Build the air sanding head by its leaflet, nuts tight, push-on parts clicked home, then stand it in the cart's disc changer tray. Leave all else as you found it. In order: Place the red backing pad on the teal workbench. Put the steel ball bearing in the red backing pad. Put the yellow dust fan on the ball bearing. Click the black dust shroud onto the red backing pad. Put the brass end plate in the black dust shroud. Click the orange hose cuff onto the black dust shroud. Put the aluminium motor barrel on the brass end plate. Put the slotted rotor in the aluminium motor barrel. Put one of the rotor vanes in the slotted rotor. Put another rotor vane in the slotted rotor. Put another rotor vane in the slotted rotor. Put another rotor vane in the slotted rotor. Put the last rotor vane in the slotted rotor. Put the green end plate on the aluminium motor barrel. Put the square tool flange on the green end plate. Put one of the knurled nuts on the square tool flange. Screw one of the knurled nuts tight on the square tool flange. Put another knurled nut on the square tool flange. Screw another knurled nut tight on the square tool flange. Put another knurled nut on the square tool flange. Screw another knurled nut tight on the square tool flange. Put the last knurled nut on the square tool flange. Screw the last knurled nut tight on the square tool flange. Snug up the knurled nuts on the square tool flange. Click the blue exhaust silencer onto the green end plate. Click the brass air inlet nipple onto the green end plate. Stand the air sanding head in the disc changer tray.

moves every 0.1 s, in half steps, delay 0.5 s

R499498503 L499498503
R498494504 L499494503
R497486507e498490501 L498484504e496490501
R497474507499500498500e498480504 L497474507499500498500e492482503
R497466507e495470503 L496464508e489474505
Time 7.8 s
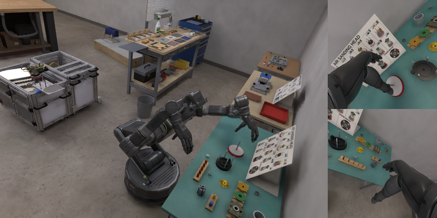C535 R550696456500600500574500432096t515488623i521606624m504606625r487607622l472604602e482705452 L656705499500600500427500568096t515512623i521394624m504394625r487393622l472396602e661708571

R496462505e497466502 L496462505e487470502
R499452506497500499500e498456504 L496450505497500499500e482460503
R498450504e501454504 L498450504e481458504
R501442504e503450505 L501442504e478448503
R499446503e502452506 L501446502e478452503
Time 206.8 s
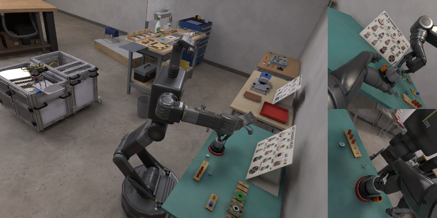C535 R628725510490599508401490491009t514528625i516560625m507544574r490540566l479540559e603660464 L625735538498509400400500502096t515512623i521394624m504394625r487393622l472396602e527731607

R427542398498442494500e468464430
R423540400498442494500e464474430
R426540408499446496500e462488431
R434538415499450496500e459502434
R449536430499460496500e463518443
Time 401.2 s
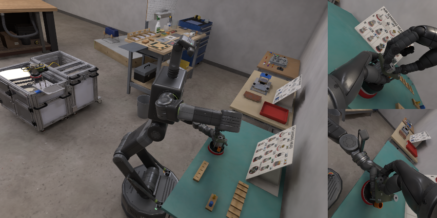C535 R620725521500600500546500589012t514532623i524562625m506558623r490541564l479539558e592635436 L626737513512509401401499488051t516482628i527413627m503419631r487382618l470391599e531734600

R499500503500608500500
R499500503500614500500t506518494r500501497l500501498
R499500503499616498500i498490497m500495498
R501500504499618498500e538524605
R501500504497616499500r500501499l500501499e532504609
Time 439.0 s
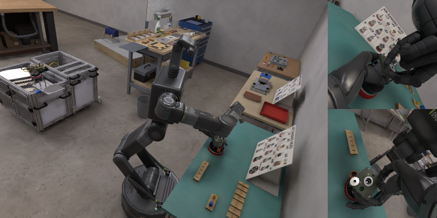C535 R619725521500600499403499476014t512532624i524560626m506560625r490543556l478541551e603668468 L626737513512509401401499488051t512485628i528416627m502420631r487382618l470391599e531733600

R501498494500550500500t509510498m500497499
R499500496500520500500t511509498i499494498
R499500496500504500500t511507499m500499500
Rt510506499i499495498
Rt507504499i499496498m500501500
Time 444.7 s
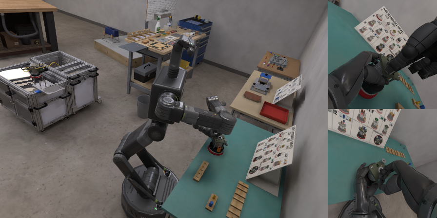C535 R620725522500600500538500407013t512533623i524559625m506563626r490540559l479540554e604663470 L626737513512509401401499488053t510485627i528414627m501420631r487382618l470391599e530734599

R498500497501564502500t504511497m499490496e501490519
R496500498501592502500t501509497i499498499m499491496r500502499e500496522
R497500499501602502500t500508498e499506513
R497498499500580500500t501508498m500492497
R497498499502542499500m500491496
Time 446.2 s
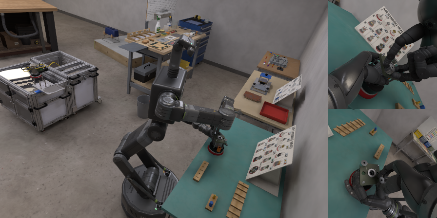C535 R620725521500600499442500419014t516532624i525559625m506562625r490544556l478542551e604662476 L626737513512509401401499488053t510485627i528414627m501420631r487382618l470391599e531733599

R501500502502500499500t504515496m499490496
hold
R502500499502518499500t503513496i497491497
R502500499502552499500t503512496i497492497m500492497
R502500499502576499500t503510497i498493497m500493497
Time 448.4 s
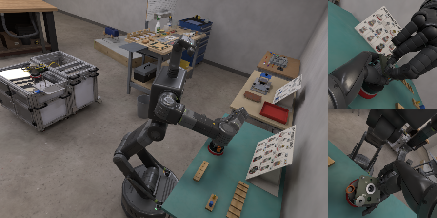C535 R620725521500600500407500538019t514530624i524564626m506564626r490543556l478542551e600671455 L626737513512509401401499488053t510485627i528414627m501420631r487382618l470391599e531733600

R500498500500432500500r500500502l500500502
R500500500500400500500r500500502e519472580
R500500500499388498500
R500498500499386498500r500499501l501500501
R499498498500386500500
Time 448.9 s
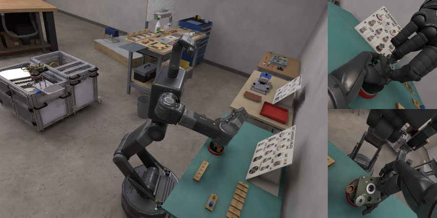C535 R620725521500600500407500538026t515527624i523568625m506567626r490541562l478540556e600671455 L626737513512509401401499488053t510485627i528414627m501420631r487382618l470391599e531733600

R499498498498384501500r500499501
R499498498497386499500l500499501
R497500499499388498500r500500501e501480502
R499500498500390500500e501496487
R499500498500388500500e499504471
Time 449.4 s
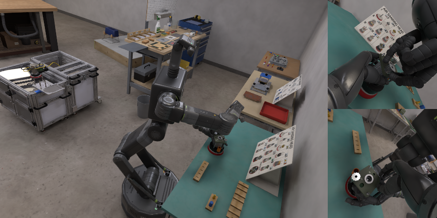C535 R620725522500600500410501457026t515527624i523567626m506567626r490541565l478540559e603665471 L626737513512509401401499488053t510485627i528414627m501420631r487382618l470391599e531733599

R499498498500388500500e498512458
R502498499500388500500i501500500e496510445 Lt501467496
R501500497500388500500e493500434 Lt501471496
R501498497500388500500
R499498498500388500500
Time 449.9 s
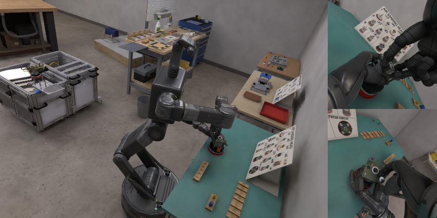C535 R620725522500600500492500400026t515527624i523567626m506567626r490540566l478539560e604660475 L626737513512509401401499488053t510485627i528414627m501420631r487382618l470391599e531733599

R499496498500412500500 Lt501468496
R499498498500456500500 Li497519500
hold
hold
hold
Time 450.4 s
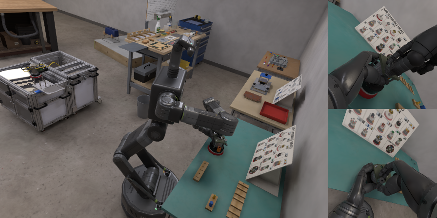C535 R620725522500600500582500442025t515527624i524567626m506566625r490540566l478539560e603659460 L626737513512509401401499488054t509485627i528414627m501419632r487382618l470391599e530734599

hold
Rt500502500i500497500m500497500
Rt500505500i500495500m500495500
Ri500494500m500495500 Li498518500m501512498
Rt500501500m500495500
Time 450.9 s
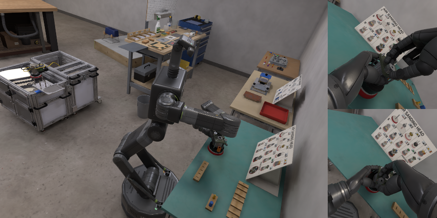C535 R620725522500600500598500479026t515527624i524567626m506567625r490540566l478539560e601654451 L626737513512509401401499487051t509483627i528414627m501421631r487382618l470391599e531734599

Rt501508498i499497499m500497498r500500499l501500499
Rt502518494i499493497m500493496r500500497l501500497
R499500498500506500500t503524491i498490496m500491495
R501498497502542499500m500491496r500500497l501500497
R502498499502582499500t502524490i498489496m499490495r500500497l501501497
R502498499500602500500t503521492i498491497m499491496
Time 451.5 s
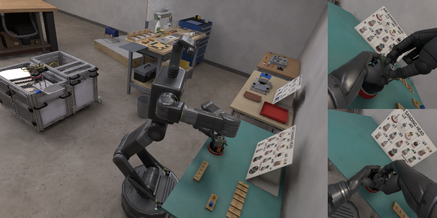C535 R620725522500600500598500478017t515529625i524561626m506562626r490540566l478539560e601654451 L626737513512509401401499488052t509484627i528414627m501420631r487382618l470391599e531734599

R502500499500604500500t507523491i498491497m499488495r500500497l500500498
R501500497500604500500t510521492i498492497m500489495l500500498e505526560
R497500495498598501500t510520493i499494498r500501497l500500498e505496553
R498498497498562501500t510519493l500501498
R499498498500524500500t511518494m499490496r500501498
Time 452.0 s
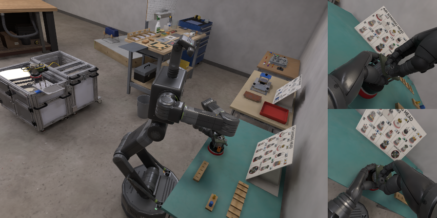C535 R619725522500600501582500443013t510533623i523559624m506562625r490540562l479539555e602657458 L626737513512509401401499488052t509484627i528414627m502420631r487382618l470391599e531734599

Rr500501498l500501499
Rt512517494l500501499
R501498497500504500500t512516495m500492497r500501499e501494504
R502498499500528500500r499501499l500501499e501488512
R502498499500550500500m500494498r499502499e501490519
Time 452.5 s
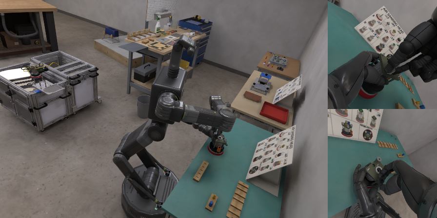C535 R620725522500600500521500402013t510533623i524559625m506562625r490541558l479540552e604662472 L626737513512509401401499488052t509485627i528414627m502420632r487382618l470391599e531734599

R502498499500540500500
R501498497500518500500t507516495m500493497
Rt503515495i498493497m500492496
Rt501514495
R497498499500504500500t500515495
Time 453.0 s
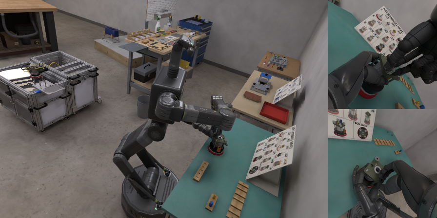C535 R620725522501600500507500400013t515532623i524560625m505561625r490542556l478542551e604661473 L626737513512509401401499488052t509484627i528414627m502420632r487382618l470391599e531733600

R499498498500528500500t500517494i498493497m500491496e500500507
R499498498500550500500t500519493i498492497m500490496e501498512
R497498499500540500500t501520493
R497498499i498492497m500488495
R496498498503504501500
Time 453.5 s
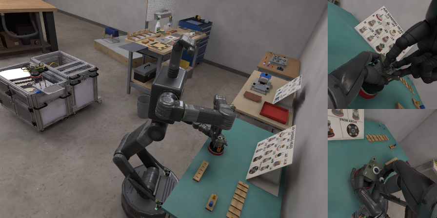C535 R620725522501600500494500400012t519533623i524559624m505562625r489543556l478542550e604661475 L626737513512509401401499488052t509485627i528414627m502420632r487382618l470391599e531733600

Rt505519493i498493497
hold
R496500501500506500500t505518494i498494498m500488495
R496500501500530500500
R497498499500550500500e499510503
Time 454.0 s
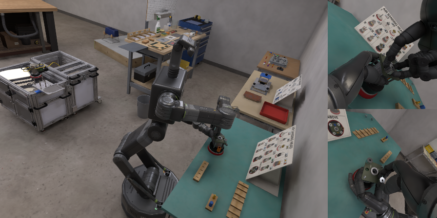C535 R620725522501600499469500405012t515533623i524558624m505563625r489543556l478542550e604661476 L626737513512509401401499488052t509485627i528414627m502420632r487382618l470391599e531733599

R496500501501540502500t502519493i499492497m500486494
Rt500517494i499494498
R495498503t496514495i499496499
Rt495512495i499498499
Rt496509497i500498500m500489496
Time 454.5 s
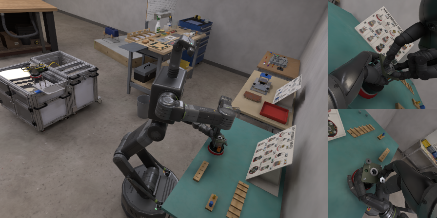C535 R620725521501600500456500410011t518535623i523557624m505563625r489543556l478542550e604662476 L626737513512509401401499488052t509485627i528415627m502420632r487382618l470391599e531733599

Rt499503499i500499500m500496499
Rt501500500i500500499m500501500
Rt500499500i500501500m500501500
Rt500499500i500502500m500502500
R495500503500500500500t499498500i500502500m500502500
Rt498494500i500506500m500504500r500499501l500499501
Rt495492500i500508500r500499502l501497503
Rt494492501i499509501m501502500r500498506l500499504
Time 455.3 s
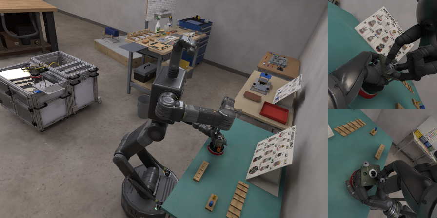C535 R621725521501600499445500416009t521536623i523556624m505564625r489543556l478542550e604662476 L626737513512509401401499488052t509485627i528415627m502420632r487382618l470391599e531733600

Rt496496501r500499504l501499503
R499498498500492500500i500502501r500499506l501499505
R499498498502454499500r500499505l501499504
R499498498500418500500r500499503l500500504
R499498498500436500500r500500502l500500502e501488494
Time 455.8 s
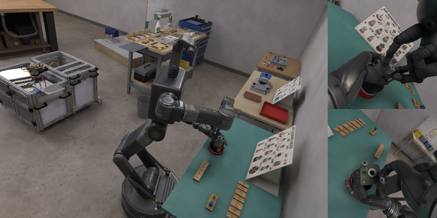C535 R620725522500600499445500416022t519529623i524564624m505568625r490542557l478540552e604663476 L626737513512509401401499488052t509485627i528415627m502420632r487382618l470391599e531733599

hold
hold
hold
Rt499506500i500494500m500494500
Rt499510500i500489500m500489500
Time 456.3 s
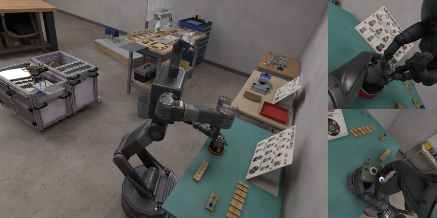C535 R620725522501600500473500404029t516525624i524569625m506568626r490540565l479539558e604660476 L626737513512509401401499488052t509485627i528415627m502420632r487382618l470391599e531733599

Rt500510498i500495499m500495498r500500499l501500499
Rt502521492i498491496m499490495r500500497l501501498
Rt504533484i497485493m499485491l501500497
Rt503526489i498487495m500488494r500500497l501500497
Rt502522491i499489496m500489495r500500497l501500498
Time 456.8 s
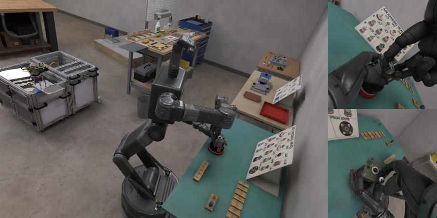C535 R620725522501600500484500401022t515528624i524565626m506565626r490541566l478539559e604660475 L626737513512509401401499488052t509485627i528415627m502420632r487382618l470391599e531733599

Rl501500498
Rr500500497l500500498
Rl500500498
hold
Rr500501497l500501498
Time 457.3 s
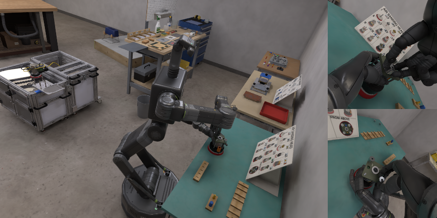C535 R620725522501600500484500401013t515534623i524562625m506562624r490540562l479539556e604660476 L626737513512509401401499488052t509485627i528415627m502420632r487382618l470391599e531733599

R501496497500502500500
R501496497500522500500
R501496497500540500500t502524490i497489496m500488495r500501499l500501499e500504507
R499496498500532500500t503523491
Ri498490497r500501499l500501499
Rt506524490i498489496m499487494r500501499
Rt506528487i498487495m499485493l500501500
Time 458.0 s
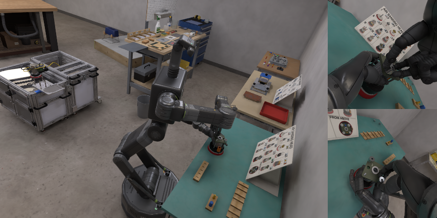C535 R620725522501600500481500402013t515534623i524561624m506562625r490541557l479540552e604660476 L626737513512509401401499488052t509485627i528415627m502420632r487382618l470391599e531733599

R499496498501504502500t507533484i497485494m499483492
R499496498501524502500
R499496498500542500500m498482491
R499496498500532500500t508532484
hold
Rt512532484
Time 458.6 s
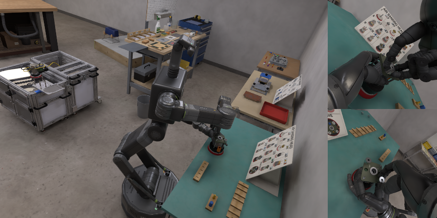C535 R620725522501600500464500407013t513534623i524561624m507563625r490542556l478542551e604661476 L626737513512509401401499488052t509485627i528415627m502420632r487382618l470391599e531733599

hold
R496496501500504500500
R496496498500524500500
R496496498500542500500
R498496497502534499500t513531484m501484492
